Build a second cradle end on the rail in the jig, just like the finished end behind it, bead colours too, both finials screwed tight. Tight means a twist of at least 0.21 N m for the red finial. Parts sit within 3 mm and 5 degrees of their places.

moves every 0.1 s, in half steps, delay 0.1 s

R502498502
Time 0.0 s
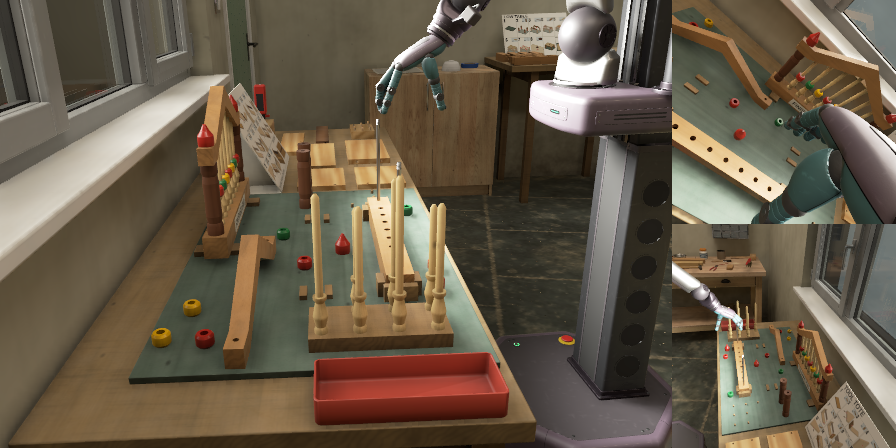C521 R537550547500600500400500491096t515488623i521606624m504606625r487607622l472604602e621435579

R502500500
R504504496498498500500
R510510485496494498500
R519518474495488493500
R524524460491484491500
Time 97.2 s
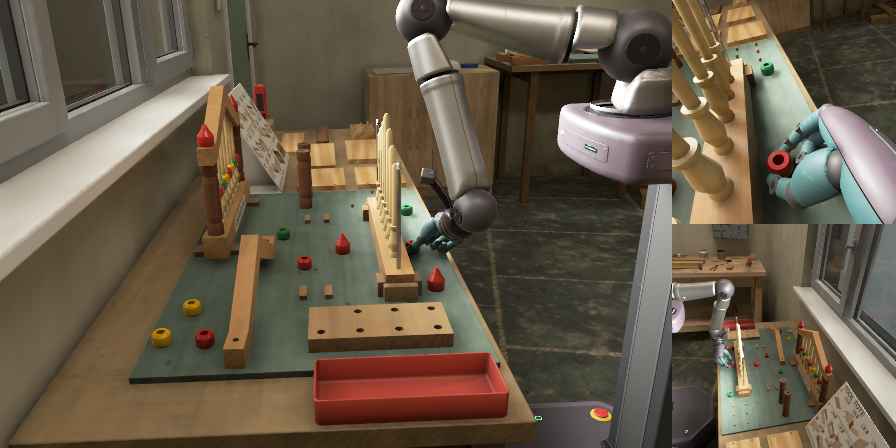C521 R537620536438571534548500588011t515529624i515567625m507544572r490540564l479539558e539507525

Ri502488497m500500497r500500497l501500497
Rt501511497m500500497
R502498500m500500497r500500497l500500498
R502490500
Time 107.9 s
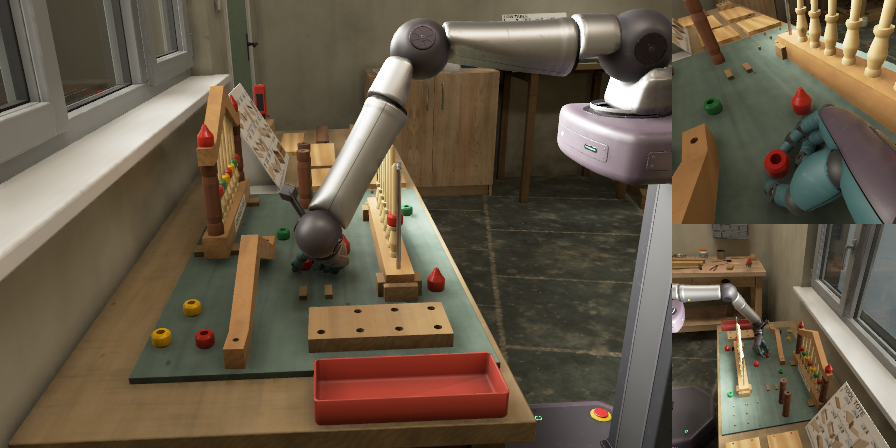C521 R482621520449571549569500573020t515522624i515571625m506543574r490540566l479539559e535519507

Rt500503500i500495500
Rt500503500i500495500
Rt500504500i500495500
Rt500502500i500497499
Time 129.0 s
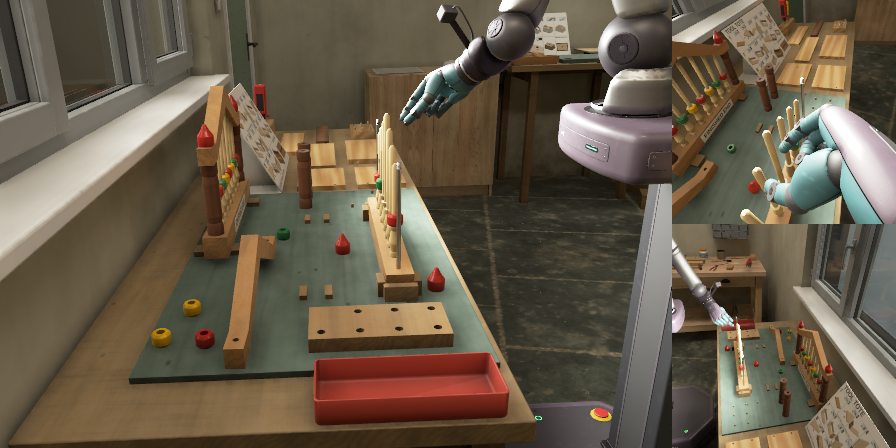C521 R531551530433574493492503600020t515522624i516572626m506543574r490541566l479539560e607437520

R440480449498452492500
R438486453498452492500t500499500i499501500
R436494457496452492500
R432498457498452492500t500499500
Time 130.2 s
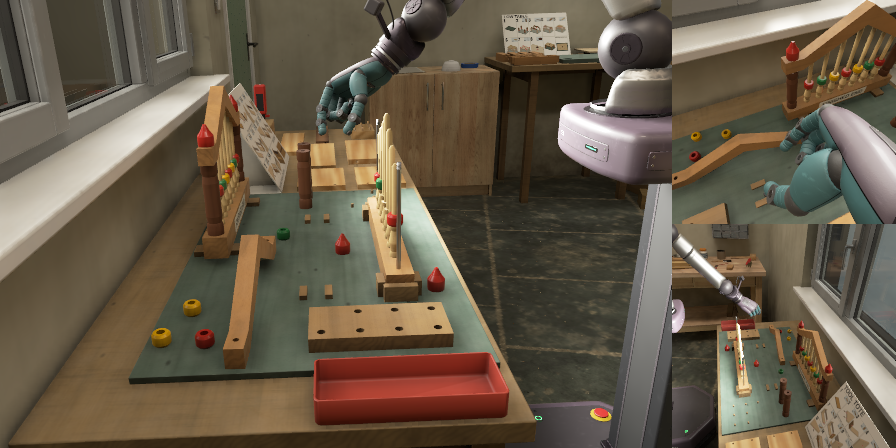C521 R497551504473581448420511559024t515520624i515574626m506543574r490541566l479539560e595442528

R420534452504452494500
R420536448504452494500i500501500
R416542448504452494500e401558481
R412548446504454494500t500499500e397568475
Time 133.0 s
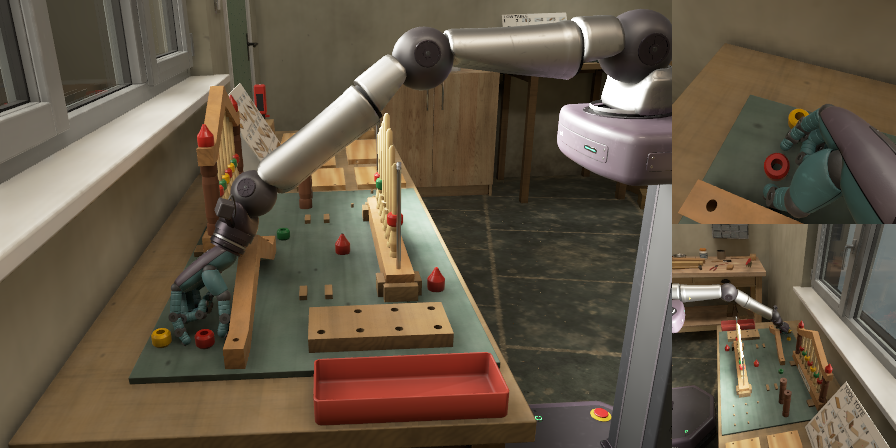C521 R444619453515585450401517498027t515517624i515575626m506543574r490541566l479539560e535522499

R506506498i499502500
Rt500505500i499495500
hold
Rt500505500i500495500
Rt500504500i500494500
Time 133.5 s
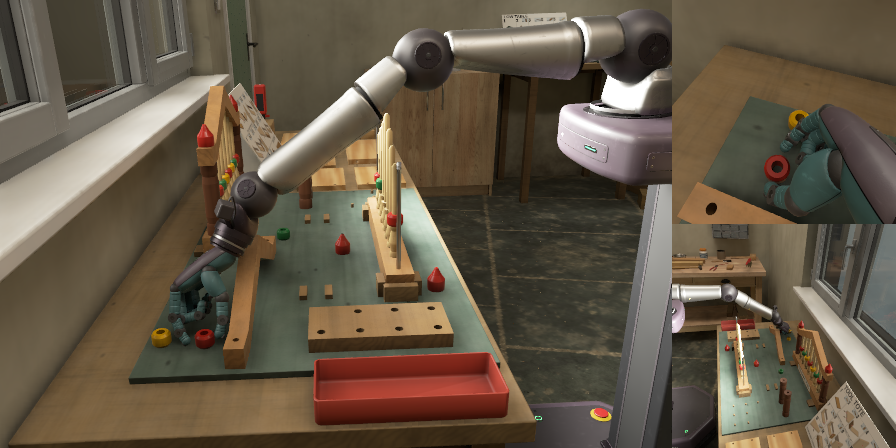C521 R444619453515585450401516499022t515521624i515572626m506543574r490541566l479539560e535523498

Rt500504500i500494500
Rt500504500i500494500
Rt500504500i500494500
Rt500504500i500496500
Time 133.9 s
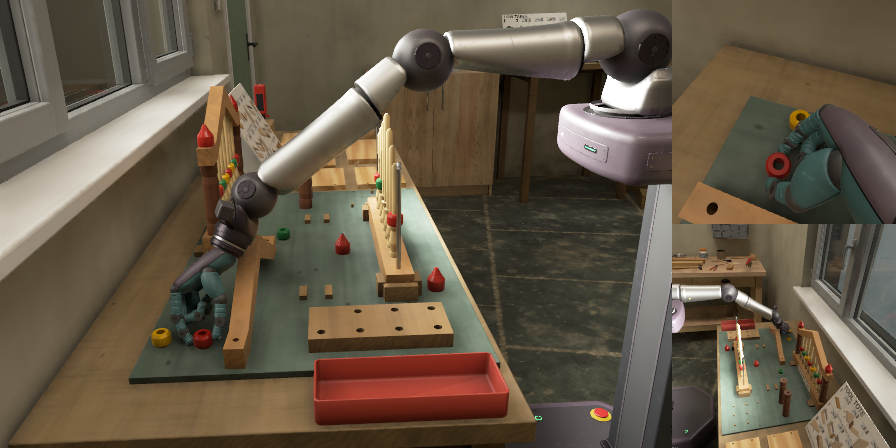C521 R444620452515585450401516498015t515525624i515567626m506543574r490541566l479539560e535523498

Rt500504499i500495498
Rt501508498i501490497m500501498r500500498l500501498
Rt501512497i502487496m500500497r500500497l501500497
Rt501513497m500500497l501501497
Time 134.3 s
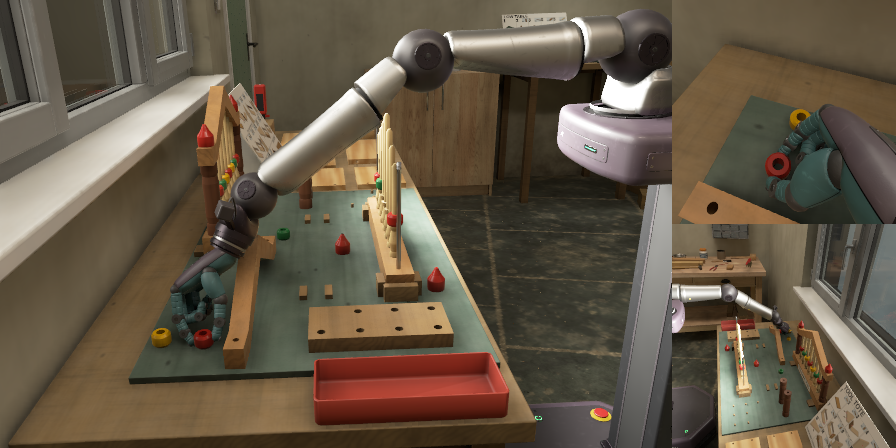C521 R444620452515585450401516498013t515526624i516564625m506543573r490541565l478539559e535523498

Rt501513497i501488497m500500497r500500497l501501497
Rm500500497r500500497
R506500500m500500497l500500498
R506490500m500500497r499500497l500500498
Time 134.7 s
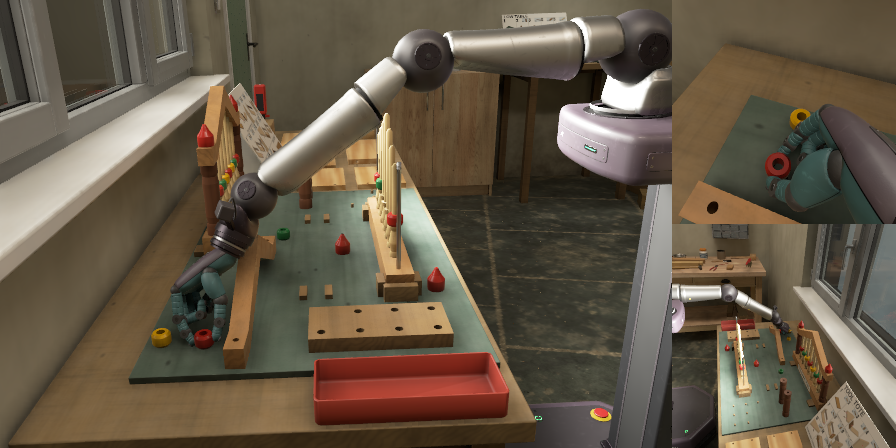C521 R444620452515585450401517498012t515526624i516564625m506544569r491541561l479540555e535523498

R506478500
R506462500t501511497i502490497m500500497r500501497l500501498
R504452502t500507498i501494498m500500497l500501498
R504462502t500505499i501495499m500501498
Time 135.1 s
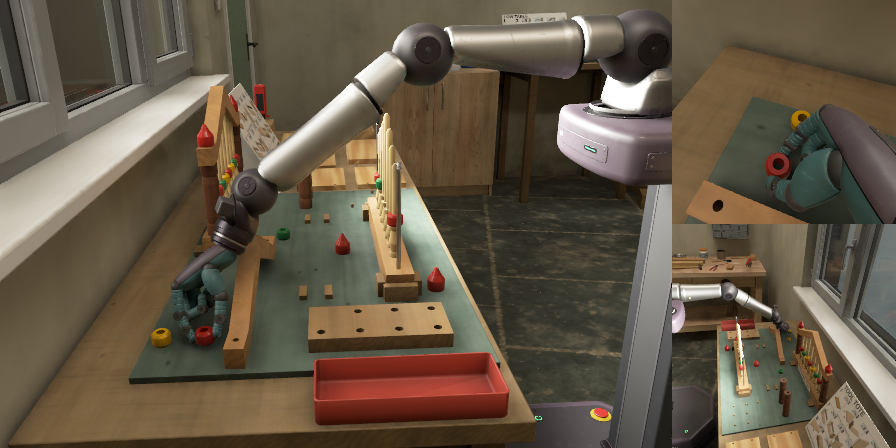C521 R445617452516585450401517498012t515527624i515564625m506544566r490541558l479540553e535520499

Rm500501500r500501500l501500500
Rm500500501l500500501
Rm500500502r499500501
hold
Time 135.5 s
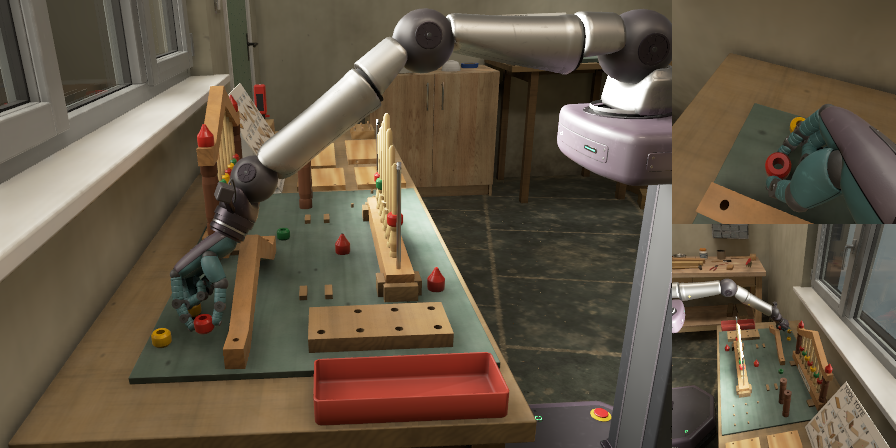C521 R445613452516585450401517498013t515526624i515565626m506544564r490542557l479541552e535515499

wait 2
R500468508500506500500
R495436516500516500500
R491400532500526502500
R492388546500532500500
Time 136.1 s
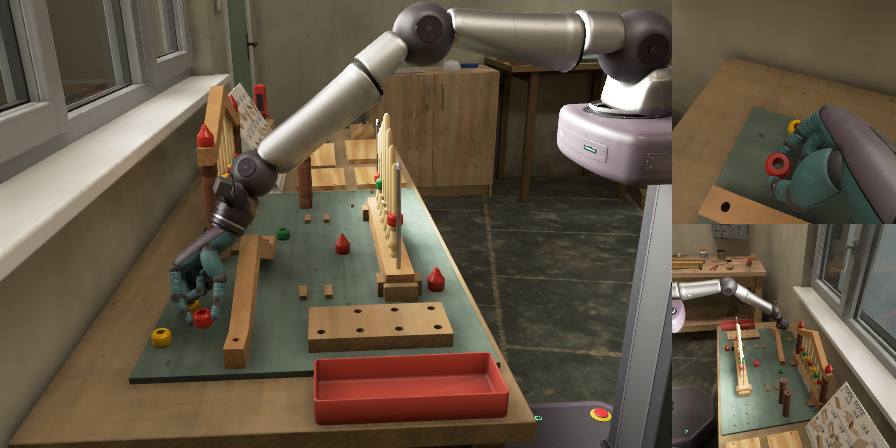C521 R445611452515585450402517500013t515526624i515565626m506544566r490542558l478541553e536511499

R491384562500536500500
R493386570500538500500
R502390576500540502500t500507499i501492498
R512394579500540502500t500508498i501491497m500500499r500501499
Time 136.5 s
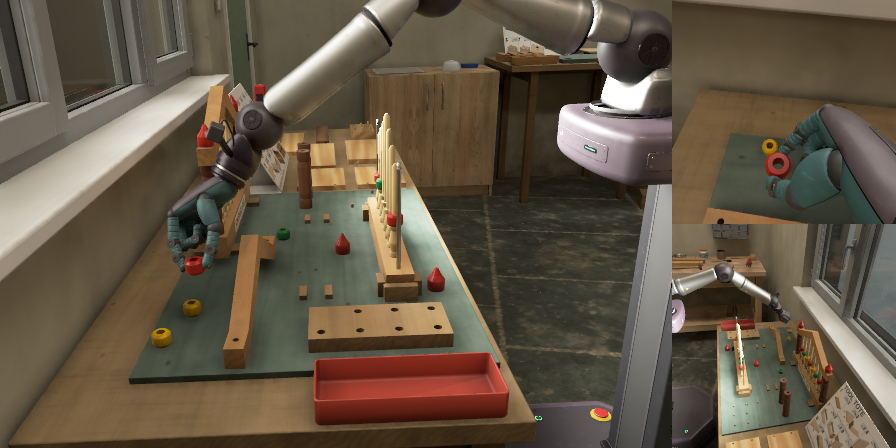C521 R442589462503585448404517522013t515526624i515565626m506544566r490542558l478541553e540492498

R526398585502542500500t500509498i501490497m500500498l500500499
R534402590502542500500t500511497i501489497m500501498r500501498
R546406594502544500500t501512497i502488497
R554410595500544500500t501513497l500501499
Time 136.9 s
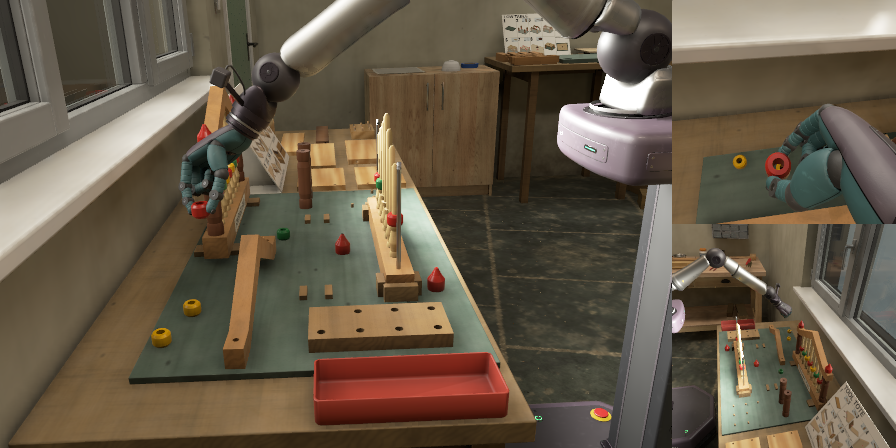C521 R444574474491585449411516542013t515526624i515564625m506544564r490542557l478541552e549474495

R566416595500546500500i502487496m500500499
R574422596502546500500
R584430590502544500500
R590436586502544500500
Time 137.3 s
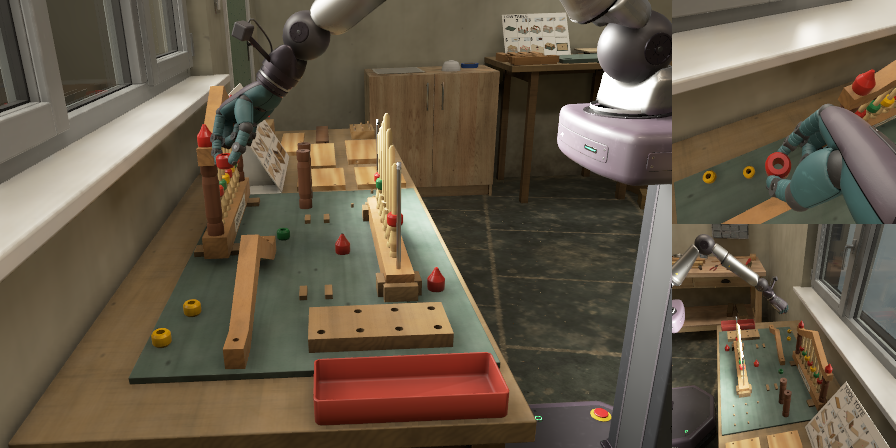C521 R454557493475585454428515567013t515527624i515564625m506545563r490543556l478542551e561460489

R594442584502544500500
R596446583502544500500
R598452579502542500500
R601460573502542500500
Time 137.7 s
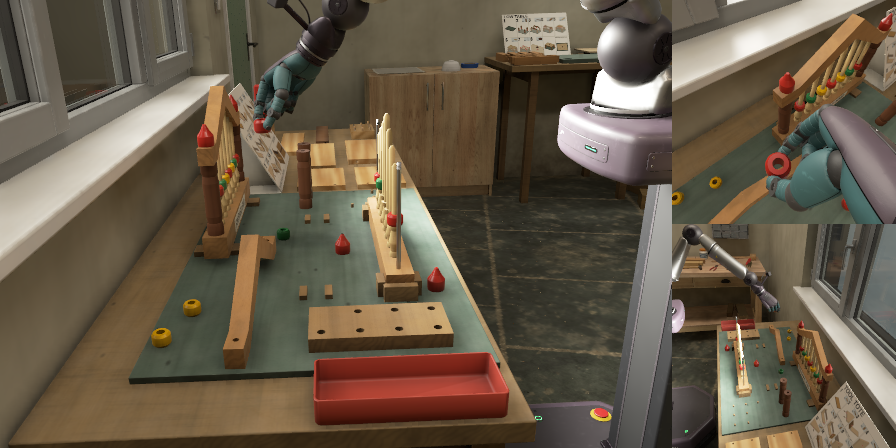C521 R469546508463585463448514584013t515527624i515564625m506545563r490543556l478542551e575451481

R607468569502542498500
R611474567502544498500
R615478567502544498500
R617484568502544500500e549506438
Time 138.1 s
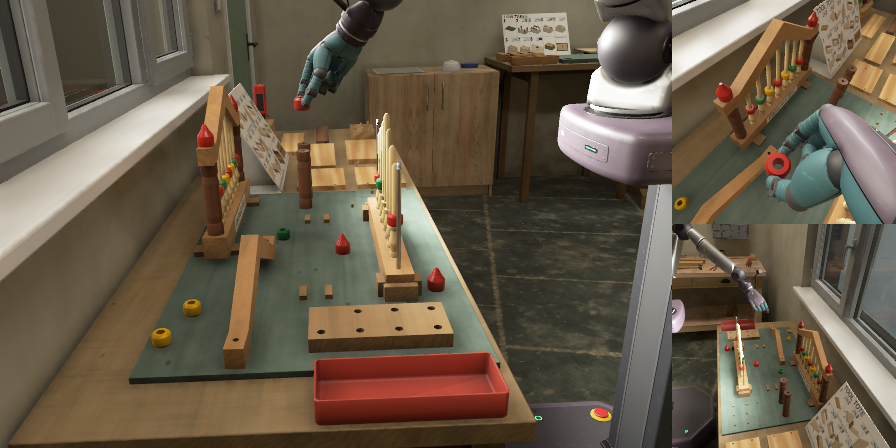C521 R487540521455585474471514595013t515527624i515564625m506545563r490543556l478542551e587447472

R619492568502542500500
R619502566502542498500
R619510562502542498500
R611516557504540498500
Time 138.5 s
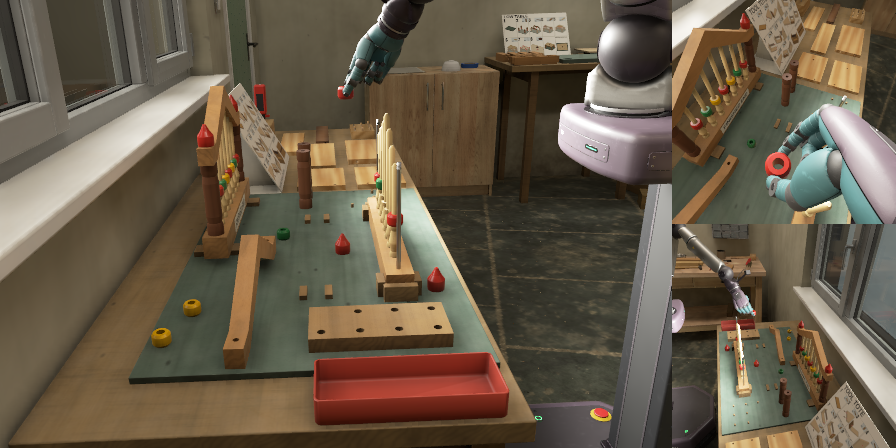C521 R507538533449585487497513599013t515527624i515564625m506545563r490543556l478542551e595448463

R586524544502526498500
R557530531502514498500
R529526517
Rt500508498i501492498
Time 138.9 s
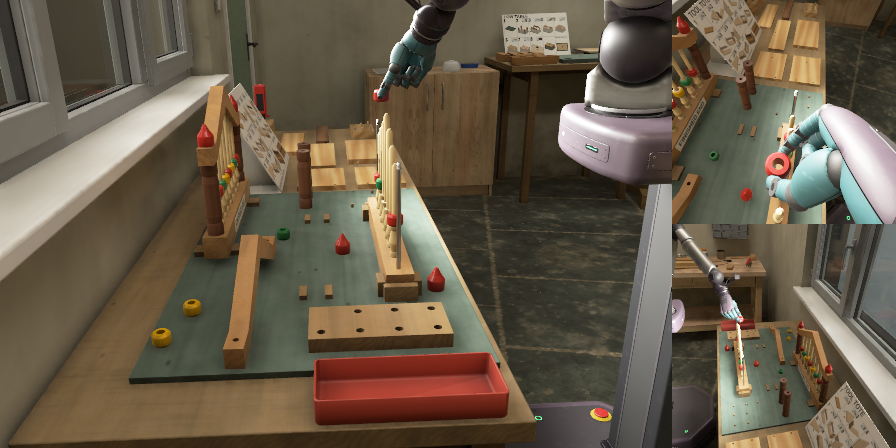C521 R523542541448585497514512598013t515527624i515564625m506545563r490543556l478542551e597450458

Rt500505499i501495499m500500501
Rm500500502r500500501l501499501
Rr500500502
Rm500499502l501499502
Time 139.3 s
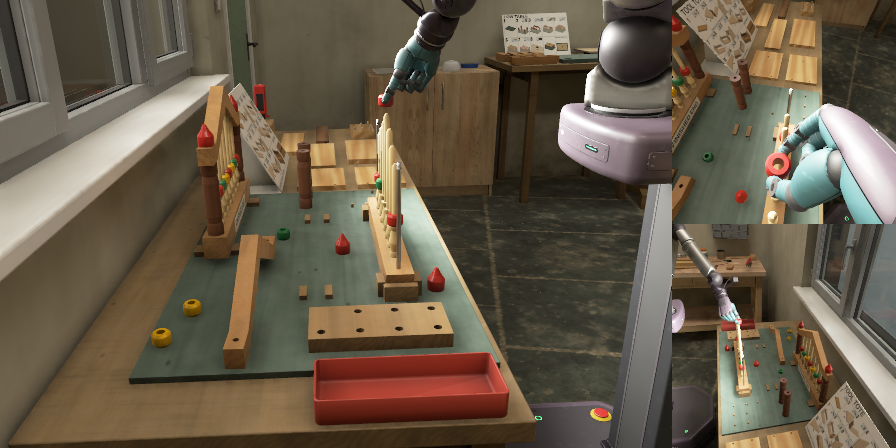C521 R524544542448586498515512598014t515526624i515565626m506545563r490543556l478542551e596450458

R500504500
R500512500
R500522498
R502532500
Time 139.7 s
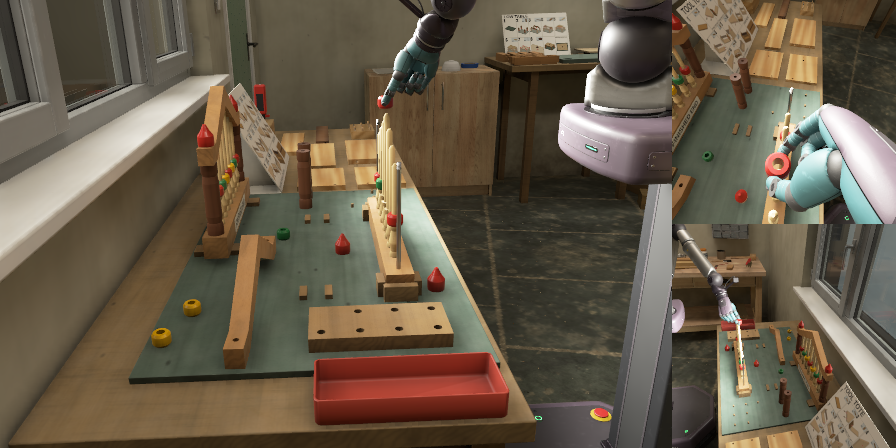C521 R524545542449586498515512598013t515526624i516565626m506544565r490543558l478541553e595450458

R504540500
R506546502
R504562504
R502576504
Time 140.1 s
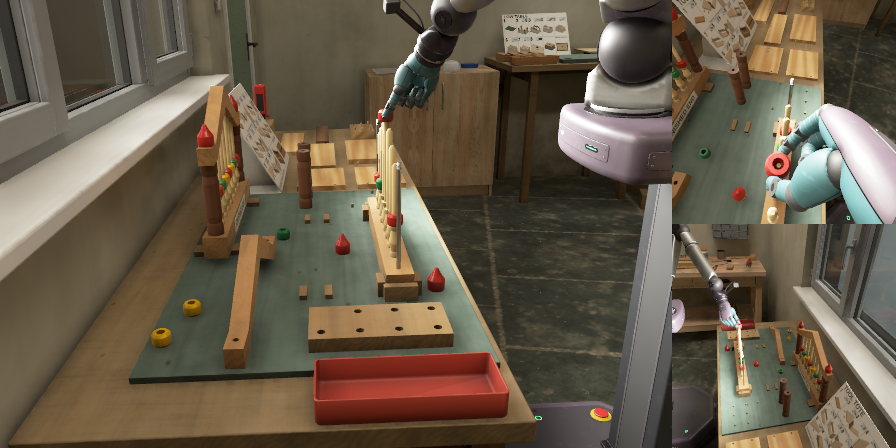C521 R524552542449586498515512598013t515526624i516565626m506544565r490543558l478541553e591452459

R500590502
R498594502t500507498i501493498
R498596500t500508498i501492498m500501500r500500499l500500499
R500596502t500510498i501490498m500501499
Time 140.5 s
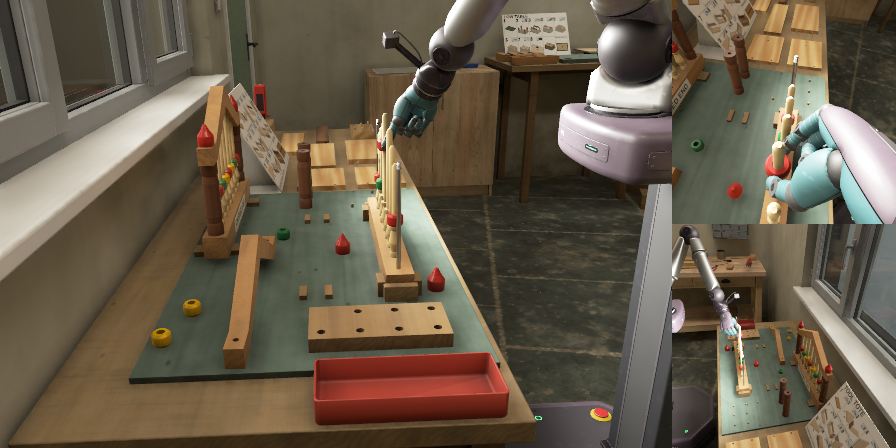C521 R524568542449586498515512598013t515526624i516565625m506544565r490543558l478541553e579455464

R502596500t500511498i501489497m500501498r500500498l500501498
R504592502t501512497i502488496
R504586502t501512497i502487496r500501499
R504576504r500501499
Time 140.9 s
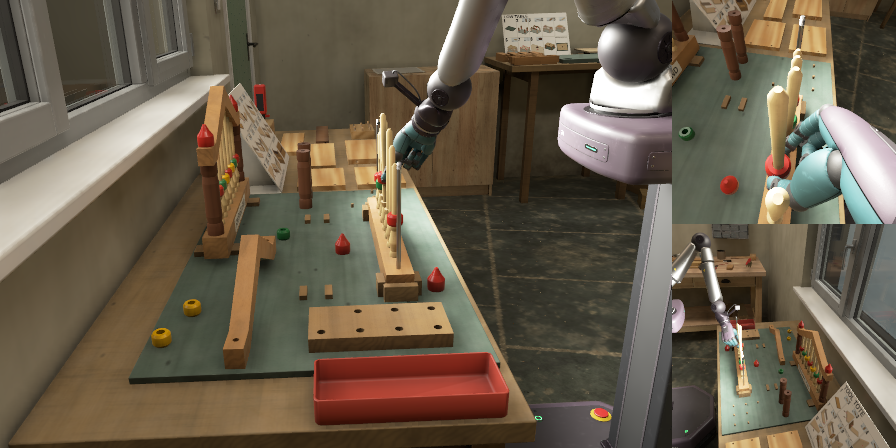C521 R523584542449586498515512598013t514527624i516564625m506545563r490542556l478542551e565463470

R504550504
R502524502t501510497i501490497m500500499
Rt501506498i500494498
Rt501505499i500495499m500500501r500499501l501499501
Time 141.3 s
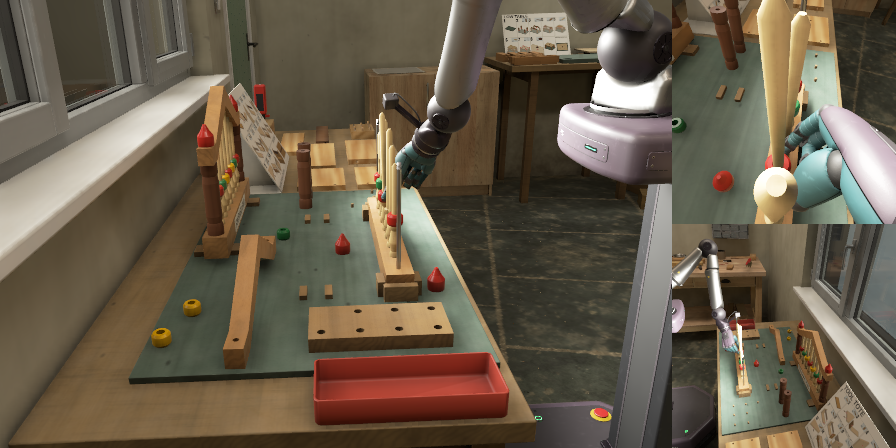C521 R524593542448586498515512598013t514527624i516564625m506545563r490543556l478542551e557470474

Rm500500502r500499502
Rm500499503l501499502
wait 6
Rt500504499i501495499
Rt500501500i500498500
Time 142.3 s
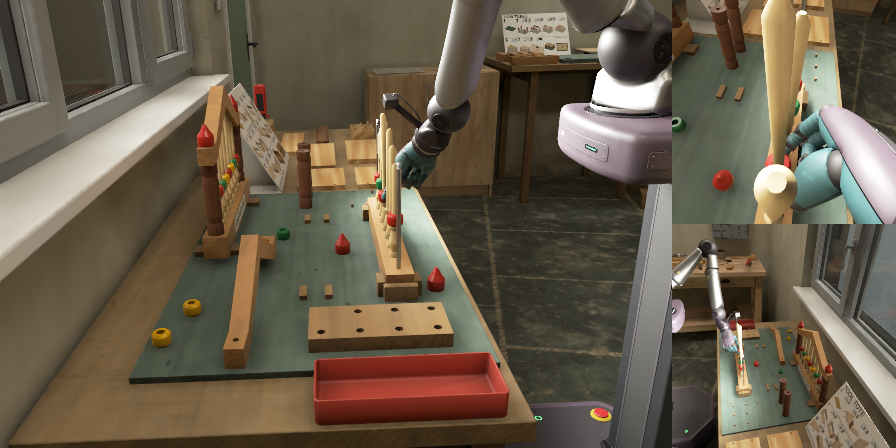C521 R524593542449586498515512598013t515526624i515565626m507544565r490542558l479541553e557470474

Rt500499500i500501500
Rt500497500i500503500
Rt500496500i500504500
hold
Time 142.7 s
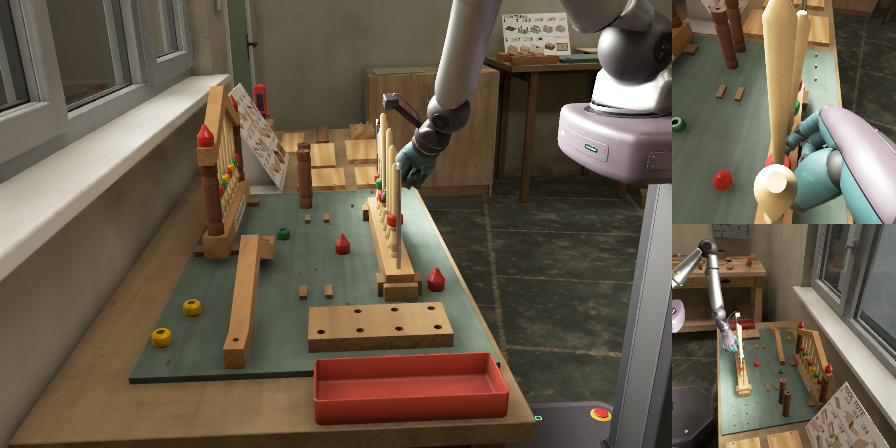C521 R524593542449586498515512598016t515525624i515566626m506544565r490542558l479541553e557470474

Rt500499500i500503500m500499503r500500502l500499502
Rm500499505l500498503
Rm500500506r500497504
Rm500500502r500498504l501499503
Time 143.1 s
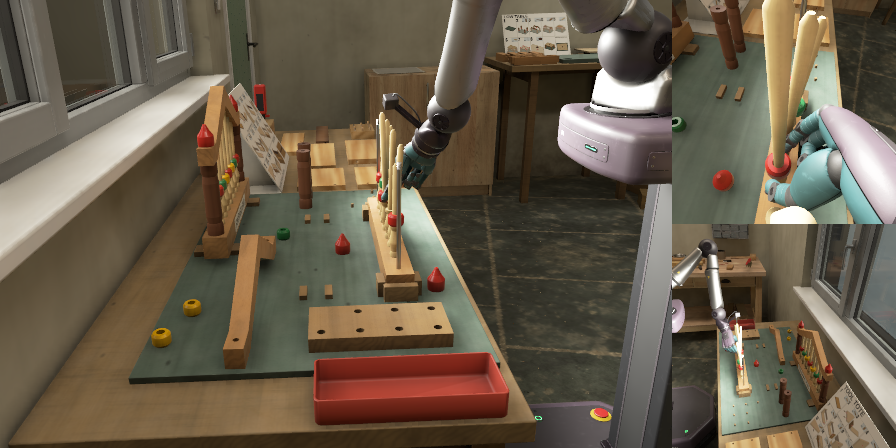C521 R524593542449586498515512598020t515522624i515570626m506543568r490542560l479540555e557470474

R504498502m500500502r500499505
R512486503m500500502
R524472501r500500502l500500502
R540452502m500500502r500500501
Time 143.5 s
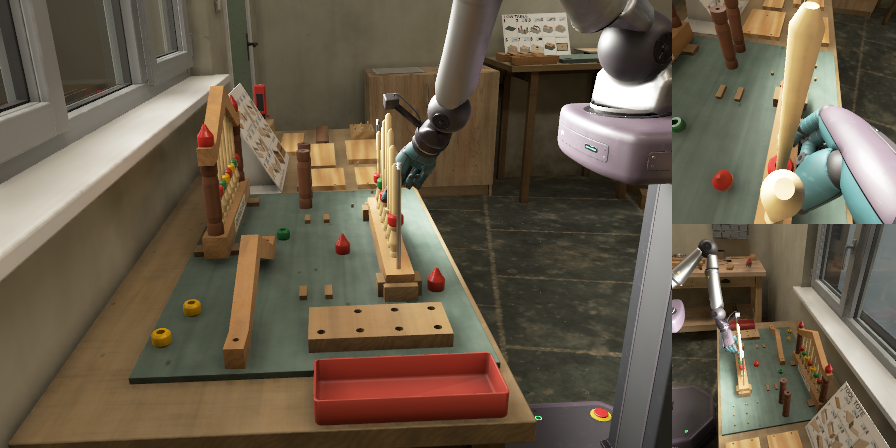C521 R524592542449586498515512598020t515522624i515571626m507543572r490540565l479539558e558469474

R550436502m500501502e556440499
R544414506e581428490
R530396505e601426475
R514384505e616434459
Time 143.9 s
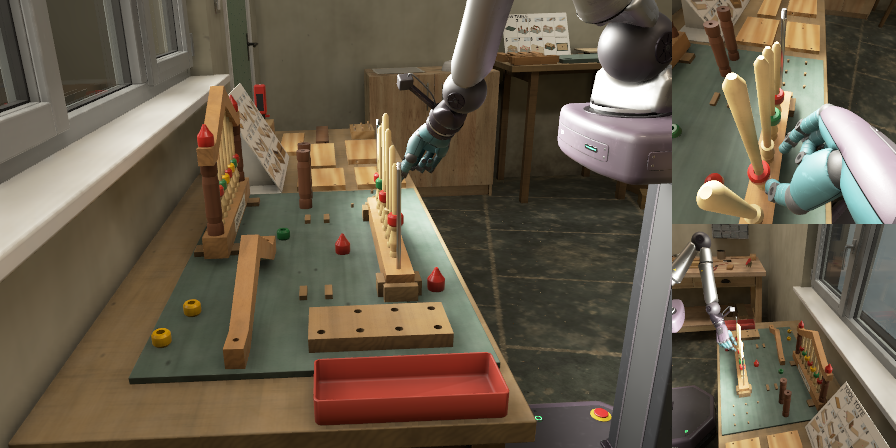C521 R530584542449586498515512598020t515522624i515571626m507543574r490540566l479538559e567460474

R504378502
R498376496
R494372492e614486425
R490368490e607496431
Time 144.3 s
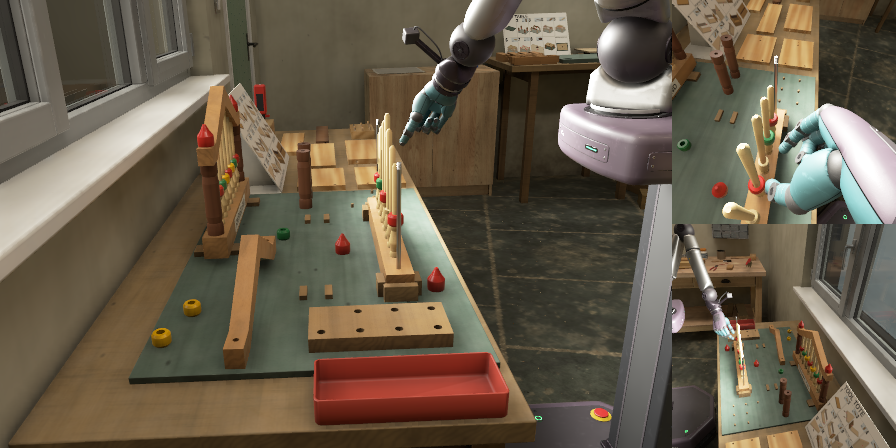C521 R533562543449586497515512598020t515522624i515571626m507544575r490540566l479538559e587450466

R490364494e597500444
R492366502e582504458
R498374508e567502471
R502394510
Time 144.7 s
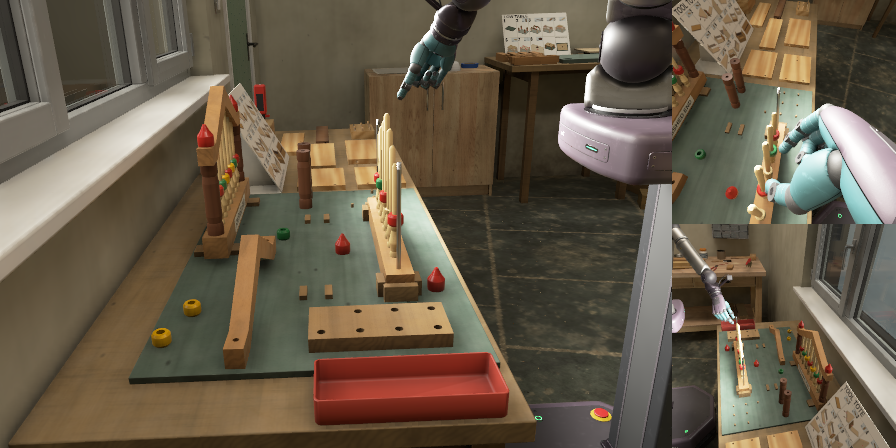C521 R531542541449586497515512598020t515522624i515571626m507544575r490540566l479538559e605449455

R504418508
R502450506
hold
hold
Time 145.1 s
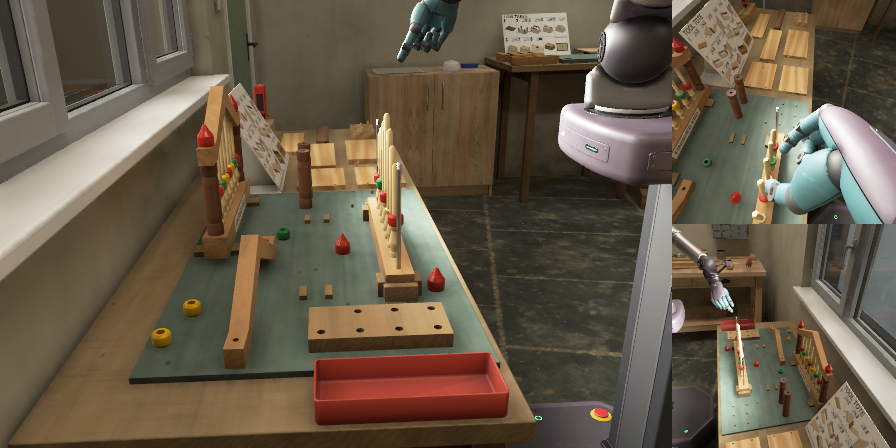C521 R531523542449586497515512598020t515522624i515571626m507544575r490540566l479538559e612449453

hold
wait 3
R500500504
hold
hold
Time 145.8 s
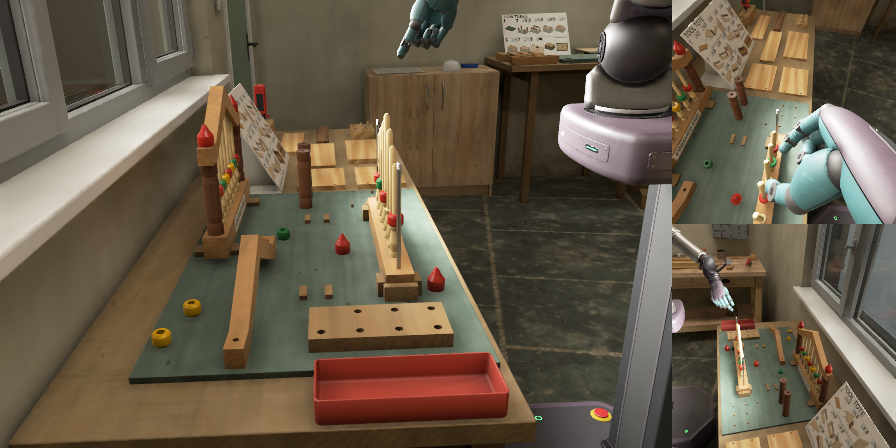C521 R531523542449586498515512598020t515522624i515571626m507544575r490540566l479538559e612449453

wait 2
R500498502500498500500
R492498500502496500500
R482496495506492498500
R470496491510486498500e486508491
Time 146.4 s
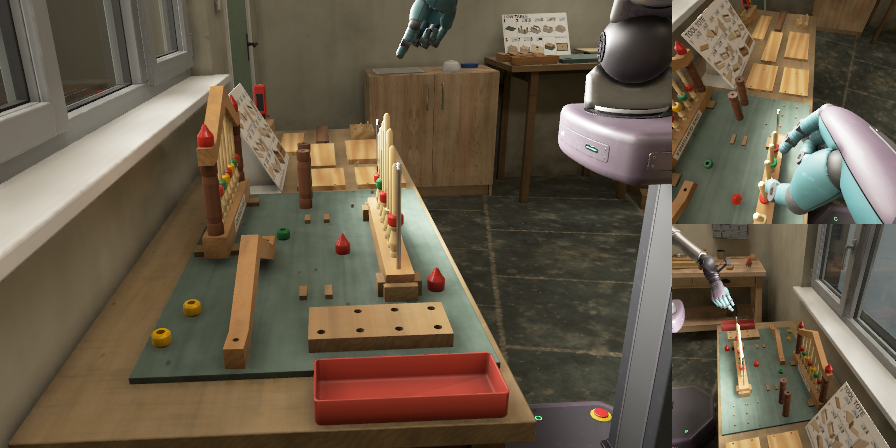C521 R531523542449586497515512598020t515522624i515571626m507544575r490540566l479538559e612449453

R457496484512482497500e482510489
R445496479514476497500e476512489
R433498471518472495500
R424502464520468495500
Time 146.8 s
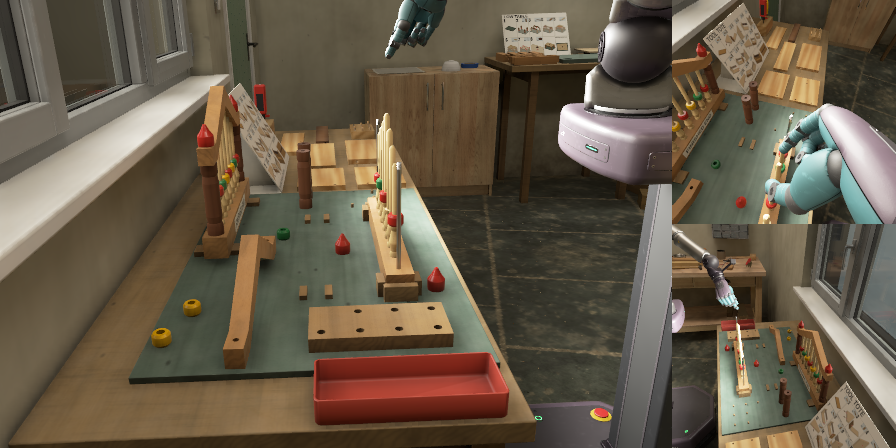C521 R524522540450587498505505600020t515522624i515571626m507544575r490540566l479538559e609451452

R412510456524464493500e465518488
R404518447524460493500e457522488
R397528437524456491500e451526486
R393540427524452491500e448526490
